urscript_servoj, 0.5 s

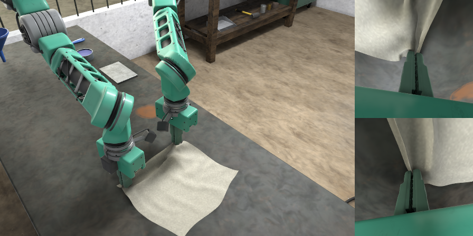R joints 3 -11 58 42 145 108 42, 492 -260 -5, 0 0 -100, 98 19 0, 2. L joints -33 6 58 18 150 99 103, 459 -66 -4, 0 0 -100, -98 -18 0, 1. Torso joints 417. Camera 942 -463 606, -59 49 -64, 65 76 -1
servoj([0.0480, -0.1838, 1.0149, 0.7286, 2.5337, 1.8898, 0.7301]) # right
rq_move(251) # right
servoj([-0.5825, 0.1091, 1.0149, 0.3200, 2.6094, 1.7356, 1.8051]) # left
rq_move(251) # left
set_torso([0.417])

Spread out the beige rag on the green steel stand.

servoj([0.0701, -0.2317, 1.0315, 0.9069, 2.4180, 2.1072, 0.5918]) # right
rq_move(255) # right
servoj([-0.6064, 0.0395, 1.1799, 0.3221, 2.5457, 1.8712, 1.7660]) # left
rq_move(255) # left
set_torso([0.418])
